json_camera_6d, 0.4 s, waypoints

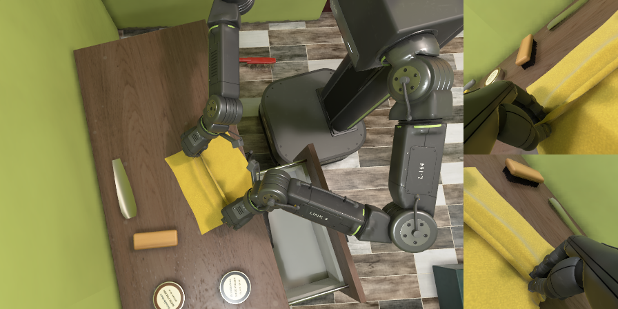R -96 -7 929, -1 21 98, -85 51 -12, 0, tips 13 34 105, 19 43 106, 4 42 106, -11 38 102, -23 40 92. L 4 154 896, -2 22 97, 85 -50 13, 0, tips 14 -36 102, 18 -48 105, 3 -48 104, -10 -46 102, -24 -47 92. Camera 1719, 1 -22 -98
{"right": {"position": [-0.096, -0.007, 0.929], "rotation": [0.519, 0.836, -0.178, -0.855, 0.506, -0.116], "gripper": 0.000, "thumb": [0.013, 0.034, 0.105], "index": [0.019, 0.043, 0.106], "middle": [0.004, 0.042, 0.106], "ring": [-0.011, 0.038, 0.102], "little": [-0.023, 0.040, 0.092]}, "left": {"position": [0.004, 0.154, 0.896], "rotation": [-0.519, -0.836, 0.179, 0.855, -0.502, 0.133], "gripper": 0.000, "thumb": [0.014, -0.036, 0.102], "index": [0.018, -0.048, 0.105], "middle": [0.003, -0.048, 0.104], "ring": [-0.010, -0.046, 0.102], "little": [-0.024, -0.047, 0.092]}}

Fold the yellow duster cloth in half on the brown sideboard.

{"right": {"position": [-0.095, -0.008, 0.929], "rotation": [0.520, 0.836, -0.178, -0.854, 0.507, -0.112], "gripper": 0.000, "thumb": [0.015, 0.053, 0.098], "index": [0.017, 0.033, 0.102], "middle": [0.004, 0.037, 0.104], "ring": [-0.010, 0.038, 0.102], "little": [-0.023, 0.040, 0.092]}, "left": {"position": [0.004, 0.153, 0.896], "rotation": [-0.518, -0.836, 0.180, 0.855, -0.503, 0.126], "gripper": 0.000, "thumb": [0.014, -0.043, 0.099], "index": [0.017, -0.042, 0.102], "middle": [0.004, -0.047, 0.103], "ring": [-0.010, -0.045, 0.102], "little": [-0.023, -0.047, 0.092]}}
